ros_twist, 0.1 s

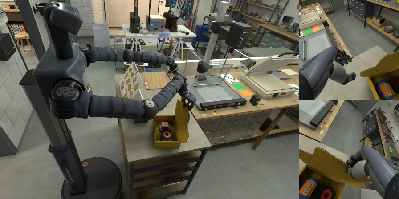R 715 -20 1150, -3 0 -100, 99 -16 -3, 0, tips 15 38 124, 21 49 125, 4 50 125, -12 50 122, -28 50 109. L 751 194 1143, -11 -44 -89, -99 10 8, 36, tips 15 -22 124, 21 -72 126, 4 -73 125, -13 -73 121, -28 -75 109. Base. Camera 261 -765 1860, 20 75 -63, 98 -20 8

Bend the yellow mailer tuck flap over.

right_twist: {linear: {x: -0.013, y: 0.002, z: 0.002}, angular: {x: -0.10, y: -0.46, z: -0.01}}
right_gripper: {position: 0.000}
right_thumb: {thumb_x: 0.000, thumb_y: 0.000, thumb_z: 0.000}
right_index: {index_x: 0.000, index_y: 0.000, index_z: 0.000}
right_middle: {middle_x: 0.000, middle_y: 0.000, middle_z: 0.000}
right_ring: {ring_x: 0.000, ring_y: 0.000, ring_z: 0.000}
right_little: {little_x: 0.000, little_y: 0.000, little_z: 0.000}
left_twist: {linear: {x: 0.000, y: 0.000, z: 0.000}, angular: {x: 0.00, y: 0.00, z: 0.00}}
left_gripper: {position: 0.036}
left_thumb: {thumb_x: 0.000, thumb_y: 0.000, thumb_z: 0.000}
left_index: {index_x: 0.000, index_y: 0.000, index_z: 0.000}
left_middle: {middle_x: 0.000, middle_y: 0.000, middle_z: 0.000}
left_ring: {ring_x: 0.000, ring_y: 0.000, ring_z: 0.000}
left_little: {little_x: 0.000, little_y: 0.000, little_z: 0.000}
cmd_vel: {linear: {x: 0.000, y: 0.000}, angular: {z: 0.00}}
